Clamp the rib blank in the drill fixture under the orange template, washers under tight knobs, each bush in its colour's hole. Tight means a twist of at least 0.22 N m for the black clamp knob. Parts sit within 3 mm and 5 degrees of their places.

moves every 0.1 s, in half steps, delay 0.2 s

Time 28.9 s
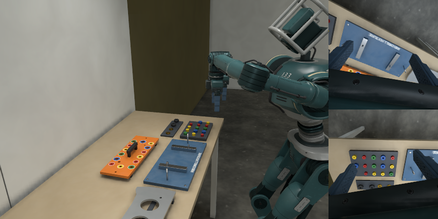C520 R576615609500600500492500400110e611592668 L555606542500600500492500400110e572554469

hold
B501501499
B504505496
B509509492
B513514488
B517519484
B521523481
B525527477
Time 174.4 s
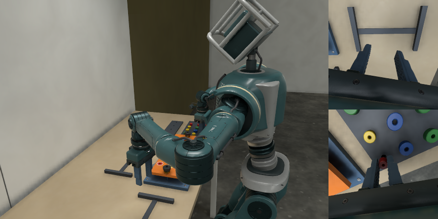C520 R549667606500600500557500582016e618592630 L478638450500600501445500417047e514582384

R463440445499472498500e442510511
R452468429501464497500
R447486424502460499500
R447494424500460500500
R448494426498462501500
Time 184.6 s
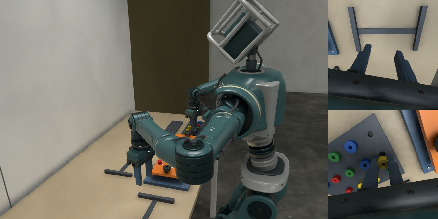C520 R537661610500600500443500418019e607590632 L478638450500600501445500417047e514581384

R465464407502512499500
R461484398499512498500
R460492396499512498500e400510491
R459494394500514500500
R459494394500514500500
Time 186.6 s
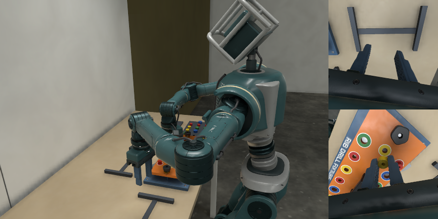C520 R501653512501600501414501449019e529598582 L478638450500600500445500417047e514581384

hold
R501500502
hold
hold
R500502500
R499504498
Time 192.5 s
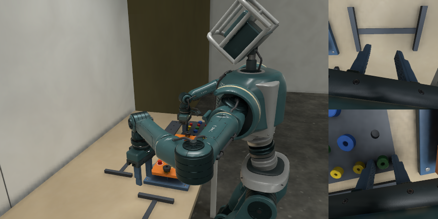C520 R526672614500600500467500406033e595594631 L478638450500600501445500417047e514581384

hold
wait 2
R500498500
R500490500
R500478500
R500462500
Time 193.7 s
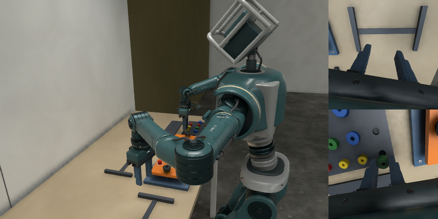C520 R526661614500600500466500406021e597589632 L478638450500600501445500417047e514582384

R486478392
R486488388
R488492387
R488492387
R487492390500500500500
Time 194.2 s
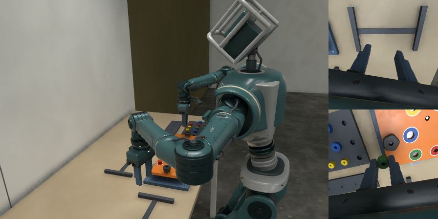C520 R523649591501600500467501406021e586588631 L478638450500600501445500417047e514582384

R486490388
R486490388e405502456
R486490388
R485492391
R484492389
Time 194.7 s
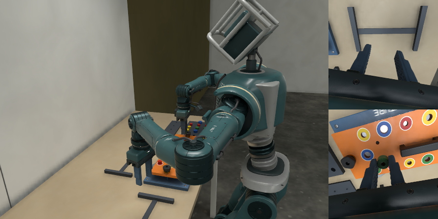C520 R519647561500600500467500406021e563591622 L478638450500600500445500417047e514582384

R486490388500500500500
R486490388
R486492388
R486498392
R489526405
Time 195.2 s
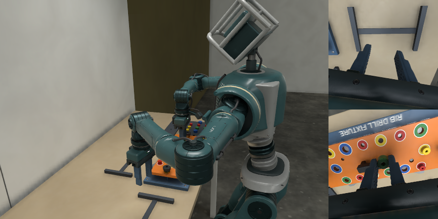C520 R516644531500600500467500406021e540592603 L478638450500600500445500417047e514582384

R489556425
R494572457
R496570486
R500544500
R499516503
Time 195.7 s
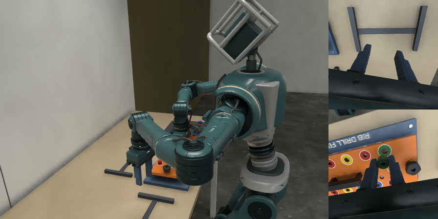C520 R513653509500600500467501406021e530597583 L478638450500600501445500417047e514582384

hold
hold
R500502500
R499504498
R499508498
R500510500
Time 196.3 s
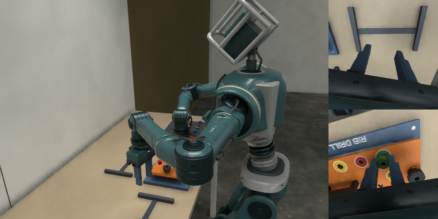C520 R513659509500600500467500406021e530600583 L478638450500600501445500417047e514582384

R500516500
R498518501
R500512500
hold
hold
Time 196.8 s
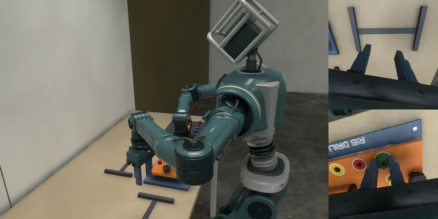C520 R513662509500600500467500406021e531601583 L478638450500600501445500417047e514582384

R500504500500500500515
R500504500500500500512
hold
hold
hold
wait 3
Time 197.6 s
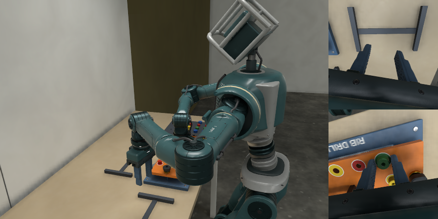C520 R513663509500600500467500406033e531602583 L478638450500600501445500417047e514582384

R500486500
R500464500
R507458524
R519474568
R526490601
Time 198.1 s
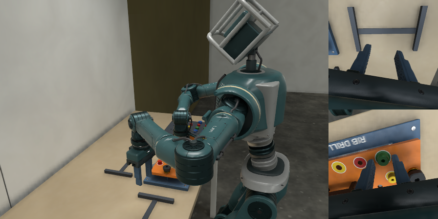C520 R513658509500600500467500406033e530600583 L478638450500600501445500417047e514582384

R527496611
R529496610
R531494609
R529494610
R528496608
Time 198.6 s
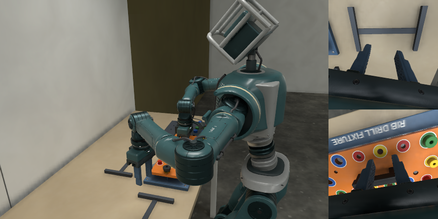C520 R520656535500600500467499406033e542596605 L478638450500600501445501417047e514582384

R528496608
R528496608
R529494610
R528494608
R528494608500500500500
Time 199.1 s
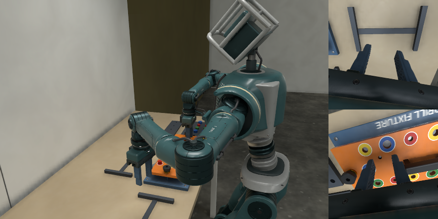C520 R527654564500600500467500406033e567591625 L478638450500600501445501417047e514582383

R528496608
R528496608
R528496608
R526494609
R526496609500500500500
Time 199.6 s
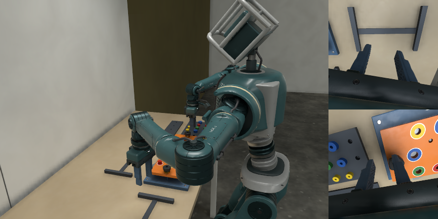C520 R534653593500600500467500406033e595587632 L478638450500600501445500417047e514582384

R526512601
R522540586
R515564561
R506572531
R501558509
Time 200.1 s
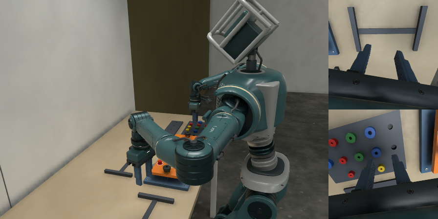C520 R541658619500600500467500406033e613585632 L478638450500600501445500417047e514582384

R500528500
R499506498
hold
hold
R500510500e494494501
R500520500e494498501
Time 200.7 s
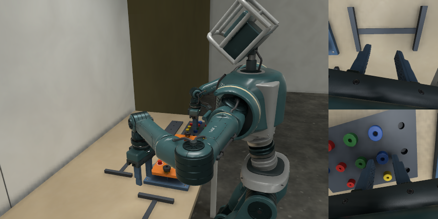C520 R541667621500600500467500406033e612587632 L478638450500600501445500417047e514582384

R499526503
R501526502500502500500
hold
R499504498
hold
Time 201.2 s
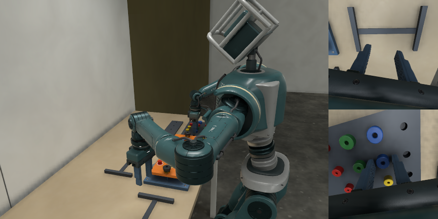C520 R541672622501600500467500406033e610588632 L478638450500600501445500417047e514582384

hold
R500500500500500500477
hold
hold
hold
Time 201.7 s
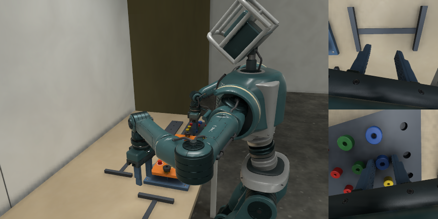C520 R541672622500600500467500406028e610588632 L478638450500600501445500417047e514582384

hold
R500490500
R500478500
R500462500
R500448500
R499424498
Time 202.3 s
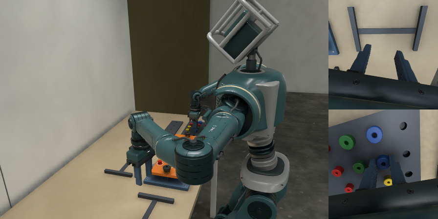C520 R541671622500600500467500406024e611587632 L478638450500600501445500417047e514582384

R497408490
R485414467
R470438441
R457470421499498498500
R451494411e421504507
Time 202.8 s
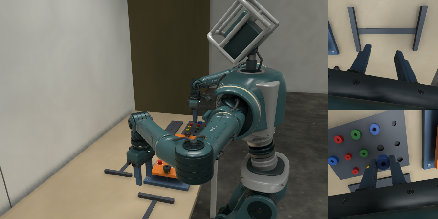C520 R540651619500600500466500406024e613584632 L478638450500600501445500417047e514581384

R449506405e409502502
R449508405
R449508405500500500500
R449510405
R449508407
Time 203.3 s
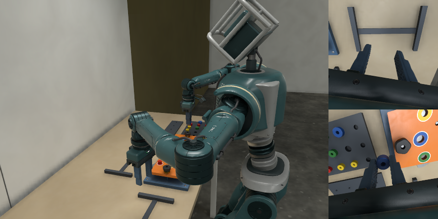C520 R527648596500600500467500406024e593584632 L478638450500600501445500417047e514581384

R450508406
R449508405
R449508405
R448506406
R448506406
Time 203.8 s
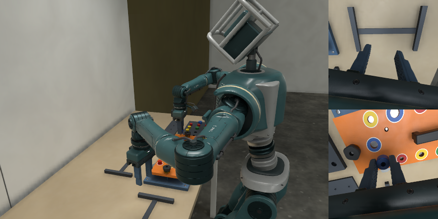C520 R514651570501600500467500406024e566589625 L478638450500600500445500417047e514581384

R449508405500500500500
R449508405
R449508405
R451510411
R464524433
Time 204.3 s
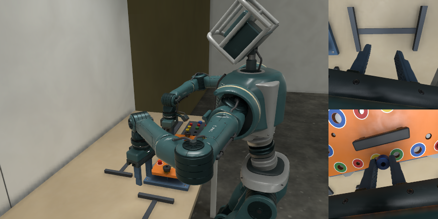C520 R501653545501600500467500406024e544592607 L478638450500600500445500417047e514581384

R476534458
R490526483
R497510495
hold
hold
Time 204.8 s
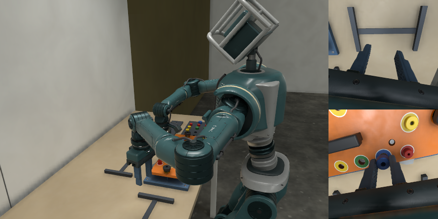C520 R493658530501600500467500406024e534596593 L478638450500600500445500417047e514581384

R499502503
R498506501
R498510501
R500512500
R500516500
R500518500
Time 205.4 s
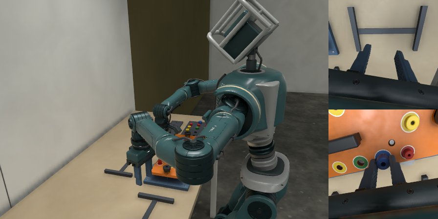C520 R493660530500600500467500406024e534596593 L478638450500600501445500417047e514581384

R500512500
hold
hold
R500500500500500500514
R500500500500500500509
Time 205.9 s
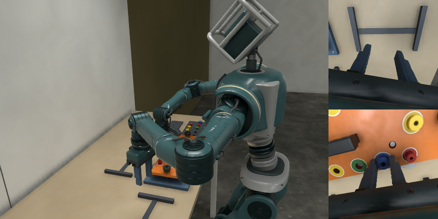C520 R493663530500600500467500406024e534598592 L478638450500600501445500417047e514581384

hold
hold
R500488500
R500466500
R507442512
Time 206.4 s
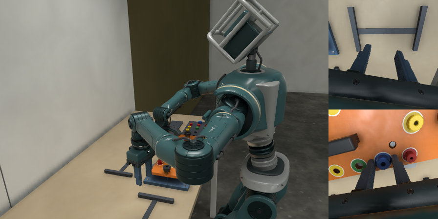C520 R493663530500600500467500406033e534598592 L478638450500600501445500417047e514581384

R520426530500502500500
R537438555500506500500
R551470579500508500500
R560498595502508499500
R563510597502508499500
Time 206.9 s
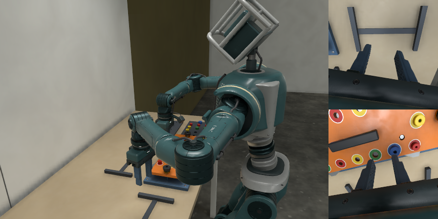C520 R498649538500600500464500407033e537591600 L478638450500600501445500417047e514581384

R563512597499510498500
R563512597499510498500
R563510597500510500500
R562512596502508499500e605490553
R561512597502508499500e609486545
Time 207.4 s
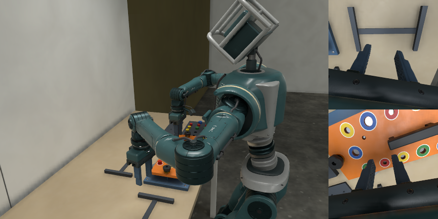C520 R514651564500600499457499410033e559590620 L478638450500600501445501417047e514582384

R561510597500510500500
R561510597500510500500
R562510596499510498500
R562510596499508498500
R561510597502508499500
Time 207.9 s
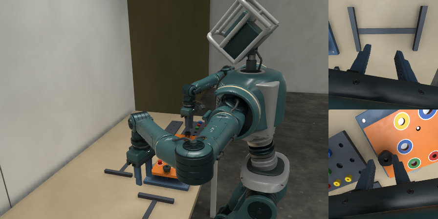C520 R530653589500600500449500414033e589588632 L478638450500600501445500417047e514582384

R559510598503510501500
R561510597500510500500
R561510597500510500500
R561510597500508500500
R561514597500508500500
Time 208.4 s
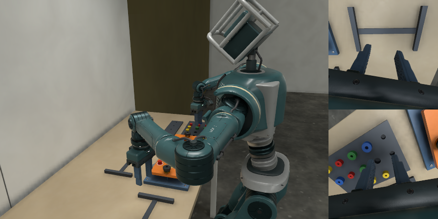C520 R546656615500600500443500418033e616585631 L478638450500600501445500417047e514582384

R558520596500510500500
R547534577500508500500
R528554548
R512552521502502499500
R503528505
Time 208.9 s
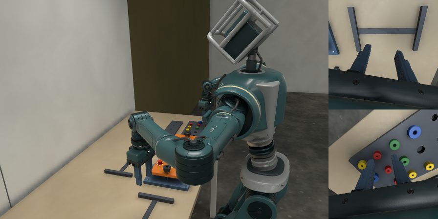C520 R560662638500600499437499422033e630582627 L478638450500600501445500417047e514582384

hold
hold
hold
R499510503
R499518503
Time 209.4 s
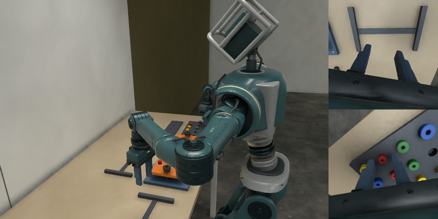C520 R561667639501600500437500423033e629583627 L478638450500600501445500417047e514582384

R501524502
R501522502
R500514500
hold
hold
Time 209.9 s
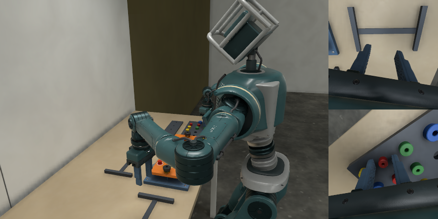C520 R561672640501600500437500423033e628583628 L478638450500600501445500417047e514582384

hold
R501500502500500500474
hold
hold
hold
hold
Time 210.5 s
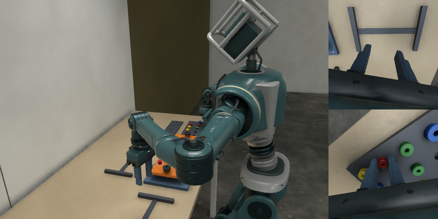C520 R561672640500600500437500423017e628584628 L478638450500600501445500417047e514582384

hold
R500494500
R500484500
R499470498
R499458498
R494448485
